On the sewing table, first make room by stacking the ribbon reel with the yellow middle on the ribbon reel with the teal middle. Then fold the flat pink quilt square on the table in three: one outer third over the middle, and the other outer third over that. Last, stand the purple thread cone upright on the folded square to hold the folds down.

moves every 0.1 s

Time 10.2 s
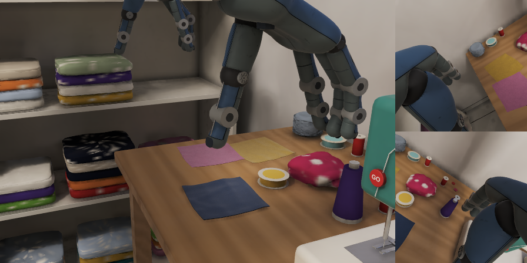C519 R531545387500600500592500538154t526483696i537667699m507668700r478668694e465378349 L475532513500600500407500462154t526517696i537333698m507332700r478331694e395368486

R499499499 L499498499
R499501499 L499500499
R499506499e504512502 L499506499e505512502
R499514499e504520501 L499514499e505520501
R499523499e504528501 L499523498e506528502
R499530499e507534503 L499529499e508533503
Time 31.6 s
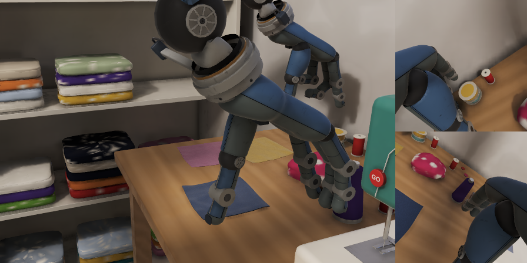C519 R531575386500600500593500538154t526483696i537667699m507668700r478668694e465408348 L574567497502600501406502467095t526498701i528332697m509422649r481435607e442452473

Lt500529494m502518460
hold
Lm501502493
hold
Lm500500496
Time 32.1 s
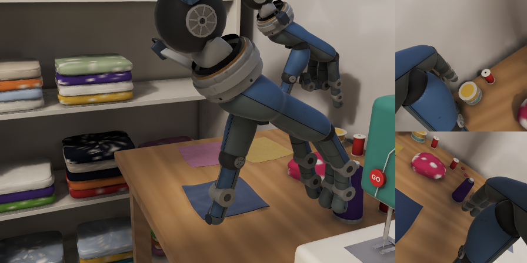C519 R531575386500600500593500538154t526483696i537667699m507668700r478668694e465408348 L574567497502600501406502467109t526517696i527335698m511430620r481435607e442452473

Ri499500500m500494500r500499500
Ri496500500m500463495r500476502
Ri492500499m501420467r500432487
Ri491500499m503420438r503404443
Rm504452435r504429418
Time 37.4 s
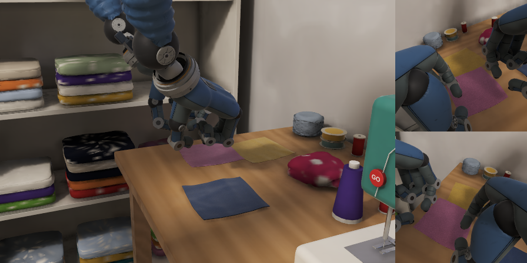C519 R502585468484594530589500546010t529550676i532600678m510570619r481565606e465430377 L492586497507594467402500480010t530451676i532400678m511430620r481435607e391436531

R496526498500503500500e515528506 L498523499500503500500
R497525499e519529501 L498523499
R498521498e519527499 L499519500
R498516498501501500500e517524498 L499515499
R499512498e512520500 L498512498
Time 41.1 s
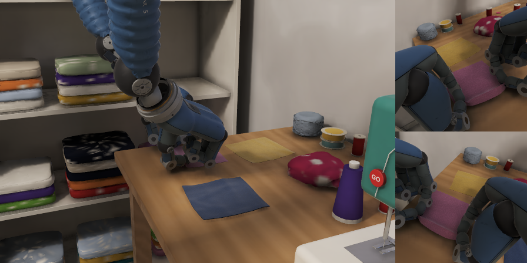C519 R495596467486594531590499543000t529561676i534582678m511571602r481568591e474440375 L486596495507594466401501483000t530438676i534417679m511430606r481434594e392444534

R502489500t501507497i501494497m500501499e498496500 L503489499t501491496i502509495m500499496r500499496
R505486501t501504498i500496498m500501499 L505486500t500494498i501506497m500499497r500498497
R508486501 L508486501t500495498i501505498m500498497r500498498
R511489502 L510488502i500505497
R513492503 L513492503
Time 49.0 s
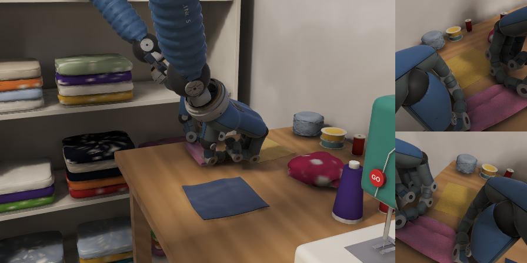C519 R519597476488594532590497543000t531561675i534582679m511569615r481565602e477449377 L510597505509594467402504483000t531439675i534417679m511430616r482435603e396459537

Rm500500495r500500495 Li502511494m500501495r500500495
R499499498m500500495r500501495 L498498498m500500495r500500495
R498494498t500509497i502490495m500500495r500501496 L498493498m500500495
R497489498m500500495r500501496 L497488497m500500495r500499496
R495484497m500500495r500501496 L495483497m500500495r500499496
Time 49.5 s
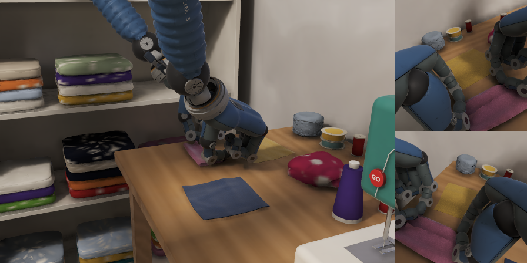C519 R519596476488594532590497543000t530561676i534582679m511569607r481566595e476448377 L510596505509594467402504483000t530439676i534418679m511431608r482435596e396457537

R493482496t500510496i502490494m500500495r500501496 L493482496t501490496m500500495r500499496
R490485495m500501496r500501496 L489485495m500499496r500499496
R488489495m500502497r500502497 L488488494m500499497r500499497
R487492495m500502498 L486492494m500498497r500498498
R485496494 L485495494r500498498
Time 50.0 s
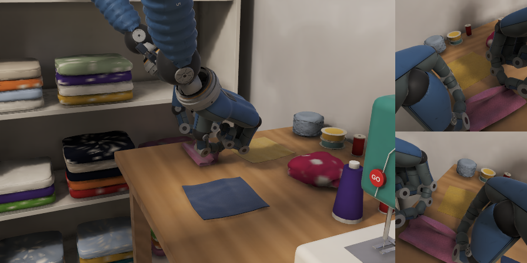C519 R514591475488594532590496543000t530561676i534582679m511571602r481569590e474442376 L505591504510594467402505483000t530438676i534418679m511429602r482432591e393451536

R485498494m500501499 L484499493
R484503494 L485502493m500499499
R485505495 L486505493
R487508495 L488507494
R490509496 L490509495
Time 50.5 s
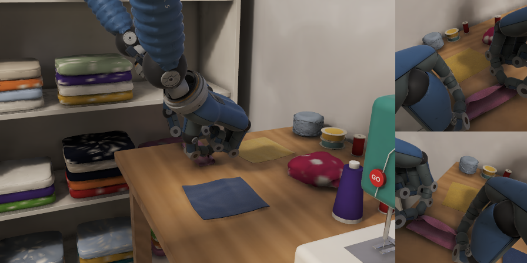C519 R508593473488594532590496543000t530561676i534582679m511572601r481569590e474441376 L500593502510594467402504483000t530438676i534418679m511428601r482431590e392449536

R493509496 L492509496
R496509497 L495508497
L498504498
R499499498 L500498498
R500495498 L500495499
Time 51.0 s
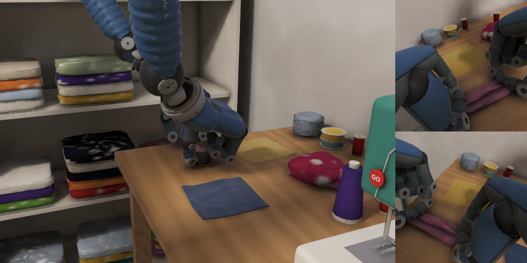C519 R507596472488594532590497543000t530561676i534582679m511572601r481569590e475444376 L498596501509594467402504483000t530438676i534418679m511428601r482431590e392451537

hold
L499496499
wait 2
Rt500508496i501492495m500500502r500500501 Lt501492496i501508495m500501502r500500501
R499498499t500499498i500504497m500500503r500498507 Lt500501499i499496498m500502508r500502507
Rt499489500i498517499m500498510r500497512 Lt500512502i498483500m500503513r500504511
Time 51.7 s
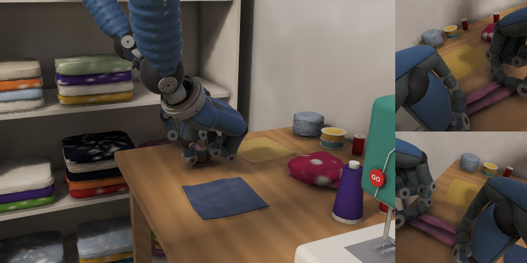C519 R507595472488594532590497543000t530561675i534583678m511572603r481568592e474443376 L498595501509594467402504483000t529438675i534417678m511429604r482432592e392450537

Rt499485502i498519501m499498515r500499511 Lt500516502i498482500m499501515r500502509
Rt500488502i498516502r500499508 Lt500513501i498484501r500501509
Rt500494500m499500508r500498505 Lm500500504r500501507
Lt500501499m500499502
Rm500500502
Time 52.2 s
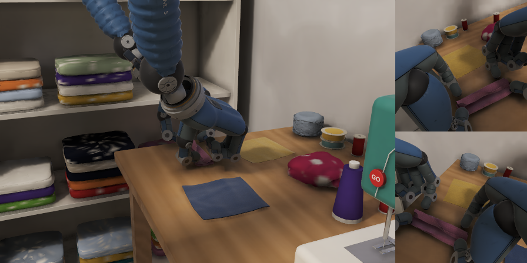C519 R507595472488594532590497543015t529546676i532604679m510570619r481564606e474443376 L498595501509594467402504483015t529454676i531396678m511430619r482436607e392450537

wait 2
R498498499 L499498497
R496498500 L497498495
R492498499 L494497493
R489498498e499503503 L490497493
R487498496e500503502 L487497494
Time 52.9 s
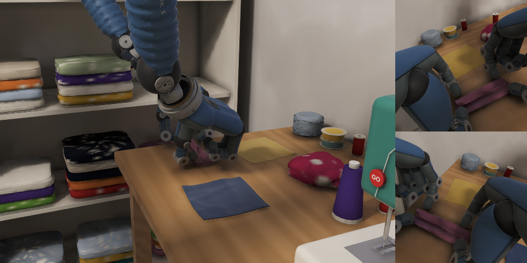C519 R505595472488594532590497543016t529546676i531604679m510570620r481564606e474442377 L497594500510594467402504483015t529453676i531396678m510430620r482436607e392449536

R487498495 L486499494
R488500495 L488500495
R490503496e504508500 L490503495
R493500497e508509496 L493500497
R496492497e507503493 L496492497
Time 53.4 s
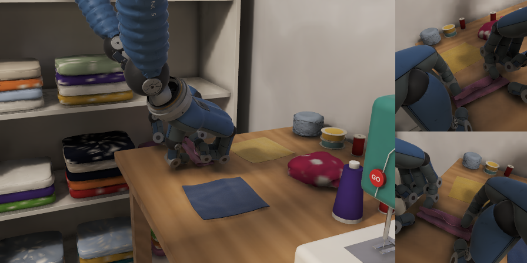C519 R501596471488594532590496543016t529546676i531604679m510570620r481564606e475443376 L492596499510594467402504483015t529453676i531396678m510430620r482436607e391447536

R500480496e502491491 L498480500
R502470495e495481492 L500469502
R507463492e492474490 L502462508
R513459489e492472487 L505459514
R516461487 L506460518
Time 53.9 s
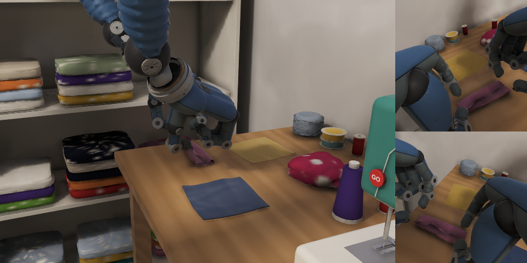C519 R502584469488594532590496543016t529546676i531604679m510570620r481564606e473434370 L492584501510594467402504483015t529453676i531396678m510430620r482436607e385440536

R516465488 L506465517
R512475490 L505474513
R506485494 L502485506
hold
L500497499500500500500
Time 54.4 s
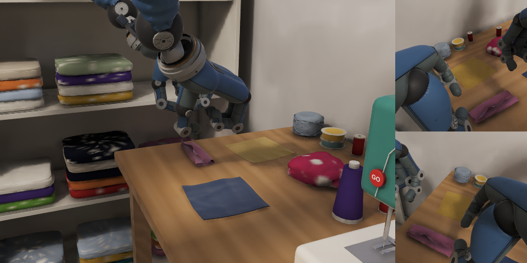C519 R507575466488594532590497543016t529546676i531604679m510570620r481564606e472426365 L494575506509594467401504483015t529453676i531396678m510430620r482436607e378438538

hold
hold
R496509504
R494521509
R491534513
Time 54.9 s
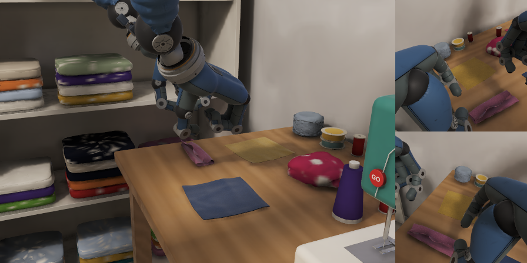C519 R506577467488594532590497543016t529546676i531604679m510570620r481564606e472428367 L494574506509594467401504483015t529453676i531396678m510430620r482436607e378438538

R490538514
R491535511 L499498499
R492530507
R494523502
R495518499
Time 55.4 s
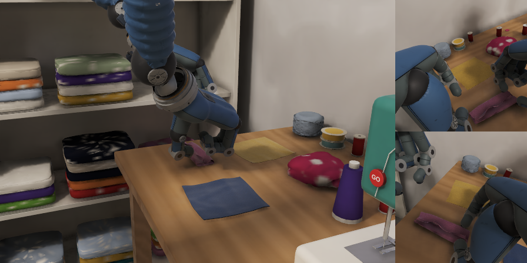C519 R503592472488594532590497544016t529546676i531604679m510570620r481564606e475441374 L494574507509594467401504483015t529453676i531396678m510430620r482436607e378438538

R494511498
R492506497
R489502496
R488501494
R488501494
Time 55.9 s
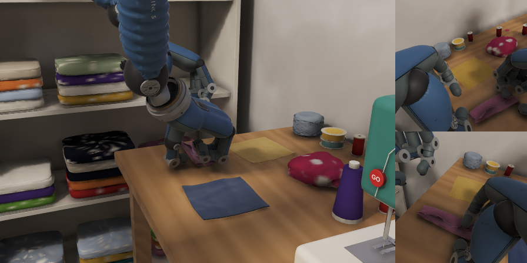C519 R500596471488594532590496543016t529546676i531604679m510570620r481564606e476444374 L494574507509594467401504483015t529453676i531396678m510430620r482436607e378438538

R489501494
R492502495
R494500496
R496492497
R499480498
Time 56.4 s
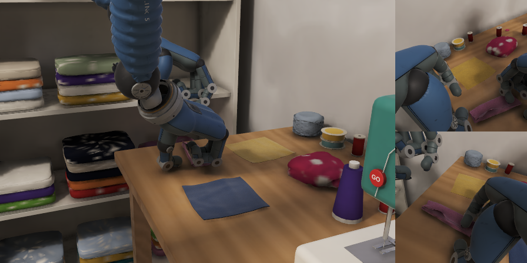C519 R496596470488594532590496543016t529546676i531604679m510570620r481564606e476443374 L494575507509594467401504483015t529453676i531396678m510430620r482436607e378438538

R505466495
R510457490
R515454486
R518458484
R514472487
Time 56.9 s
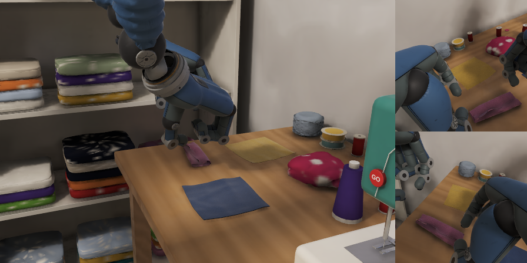C519 R501581466489594533590496543016t529546676i531604679m510570620r481564606e472430368 L494574506509594467401504483015t529453676i531396678m510430620r482436607e378438538

R508485492
hold
R500498499
hold
hold
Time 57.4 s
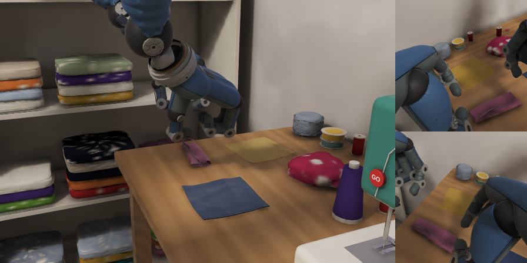C519 R503577465488594532590497543016t529546676i531604679m510570620r481564606e472427365 L494575507509594467401504483015t529453676i531396678m510430620r482436607e378438538

Rt500499502i499502503m500500501
Rt500490511i499515514m499502518
Rt499468522i501536521m498515549
Rt501452519i508547516m498560571
Rt498452508i508542504m501591556
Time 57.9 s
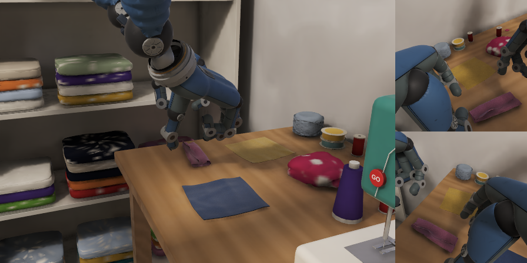C519 R503577465488594532590497543099t529505699i535651701m508608688r481564606e472427365 L494575507509594467401504483015t529453676i531396678m510430620r482436607e378438538

Rt498471499i509522498m503577525
Ri505510498m503535502
Rt499495498m501512499
hold
hold
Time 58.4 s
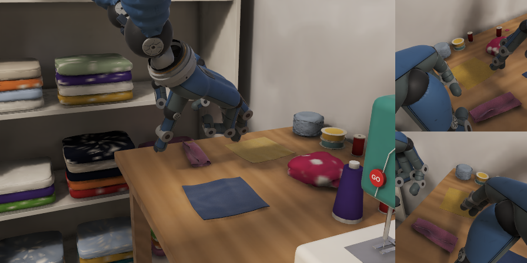C519 R503577464488594532590497543154t527483696i542668698m511667700r481564606e472427365 L494574507509594467401504483015t529453676i531396678m510430620r482436607e378438538

R508491491499501499500t499512501i500489501m500491500 L503497501
R518483483497502499500t500519502i500484501m500488500 L506495504501500500500
R530474473495504499500t500517501i500486500m500488500 L508494507502499500500
R537469467494504499500t500514500i500488500m500488500 L509493507
R543467462493505498500t500514500i500487500m500488500 L511493508503499500500
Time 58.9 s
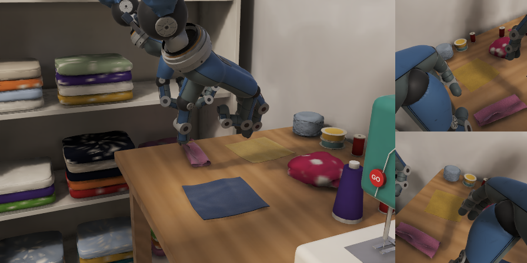C519 R513570456490596528592498540116t527506698i542646700m511650700r481564606e467419363 L497573509509594468402503483015t529453676i531396678m510430620r482436607e379437537

R546467460493505498500t500515500i500487500m500488500 L513493510503499500500
R548471459492505498500t500506500i500488500m500488500 L514492512503499500500
R549474458492505498500t500503500i500494500m500488500 L515492513503499500500
R549479457492505497500t500503500i500495500m500495500 L515491514503499500500
R550482456492506497500i500497500m500495500 L515491513503498500500
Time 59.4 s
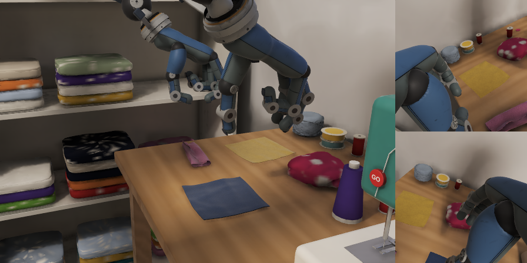C519 R534559438493598518594500534089t527518698i542632700m511634700r481564606e457410363 L504571515508596472402503482015t529453676i531396678m510430620r482436607e383437536

R551487455492506497500t500501500m500499500 L515491513504498500500
R551491455492506497500t500506500i500496500m500495499r500501497 L515492513
R551496455492505497500t500502500i500499500m500499500r500501500 L514492512504499500500
R551499455492505496500t500507500i500497500m500496500r500500498 L513493512
R550501456492505496500t500498500i500502500m500500501r500500502 L511493509503499500500
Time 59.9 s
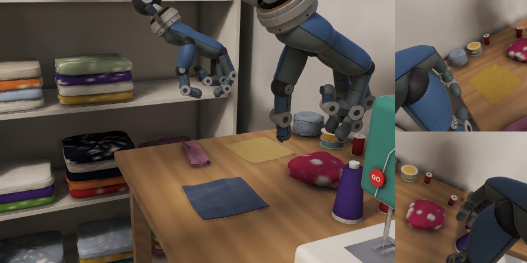C519 R556557419496600508596501527079t527523698i542628700m511629699r481565605e456413368 L510569521508597476402503480015t529453676i531396678m510430620r482436607e386436533

R549501457492505496500 L510493508
R542501462493505497500i500502500m500501500r500500502 L509493507502499500500
R534501469495504497500 L508494507502499500500
R520501481t500499500 L505495504
R509500490498501497500
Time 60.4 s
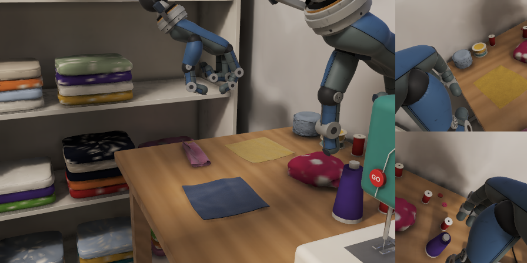C519 R572558406498600501598501521084t527520698i542630700m511630700r481565607e460419372 L514567525508597478402503479015t529453676i531396678m510430620r482436607e389436532

R502500496 L500497500
hold
hold
hold
L500498498
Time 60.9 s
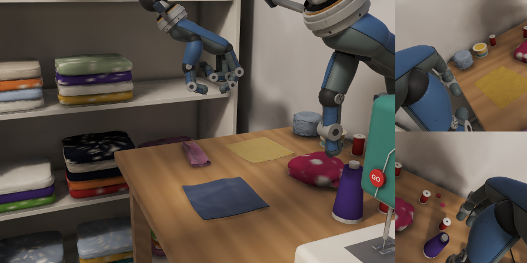C519 R572558405500600500598500521085t527520698i542630700m511630700r481565607e460420372 L514567525508597478402504479015t529453676i531396678m510430620r482436607e389436532

R499500500
R499505508
R499513516e502527525
R500526517e507534526
R499536513e513537520
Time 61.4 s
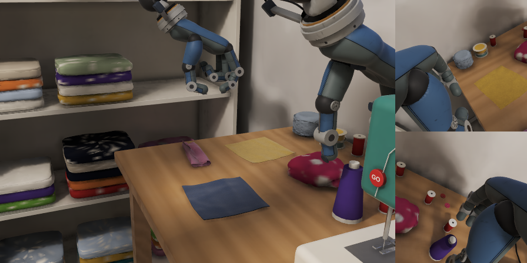C519 R572563410500600500598500521085t527520698i542630700m511630700r481565607e460424377 L514567525508597478402504479015t529453676i531396678m510430620r482436607e389436532

R499539505e517533511
R499536500e518529505
R499527498e517524503
R499520498e514521502
R498512499e509517504
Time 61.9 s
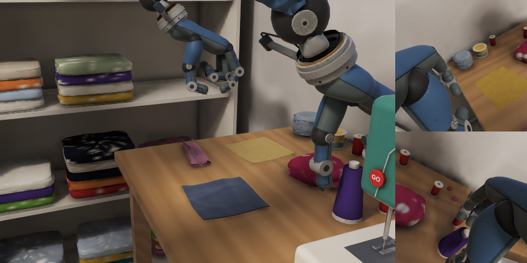C519 R572577412500600500598500521085t527520698i542630700m511630700r481565607e465432379 L514567525508597478402504479015t529453676i531396678m510430620r482436607e389436531

Re506514504
R499501498
hold
hold
hold
